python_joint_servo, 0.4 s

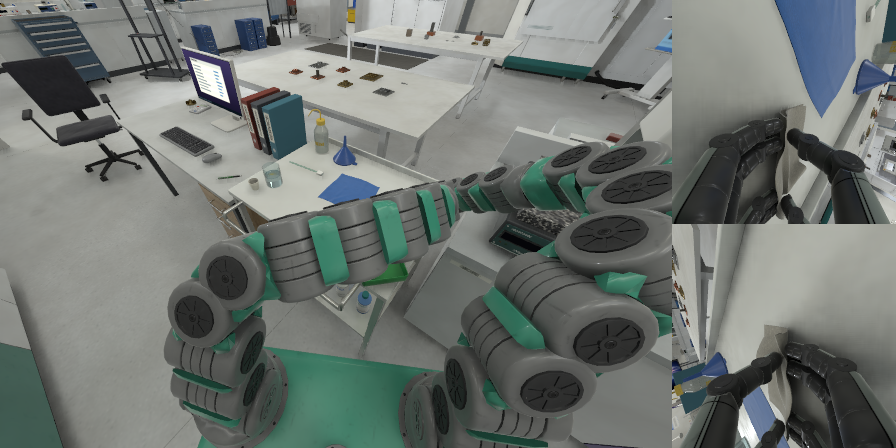R joints 0 10 22 29 1 0 122, 727 -224 27, 65 27 -71, -66 -26 -71, 2, tips 0 -10 146, 12 9 147, -12 9 147. L joints -8 13 -32 16 -1 16 -93, 689 -127 28, 65 27 -71, 66 26 70, 3, tips 0 12 145, 12 -9 146, -12 -8 146. Camera 28 9 639, 66 8 -75, 12 -99 0
right.servo_j([-0.003, 0.176, 0.381, 0.499, 0.024, -0.008, 2.123])
right.gripper.move(0.002)
right.move_thumb(0.000, -0.010, 0.146)
right.move_index(0.012, 0.009, 0.147)
right.move_middle(-0.012, 0.009, 0.147)
left.servo_j([-0.143, 0.235, -0.567, 0.287, -0.023, 0.272, -1.628])
left.gripper.move(0.003)
left.move_thumb(0.000, 0.012, 0.145)
left.move_index(0.012, -0.009, 0.146)
left.move_middle(-0.012, -0.008, 0.146)

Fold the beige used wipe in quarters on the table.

right.servo_j([-0.002, 0.176, 0.381, 0.499, 0.025, -0.008, 2.124])
right.gripper.move(0.041)
right.move_thumb(0.000, -0.029, 0.145)
right.move_index(0.012, 0.030, 0.147)
right.move_middle(-0.012, 0.029, 0.147)
left.gripper.move(0.041)
left.move_thumb(0.000, 0.029, 0.145)
left.move_index(0.012, -0.029, 0.146)
left.move_middle(-0.012, -0.028, 0.146)
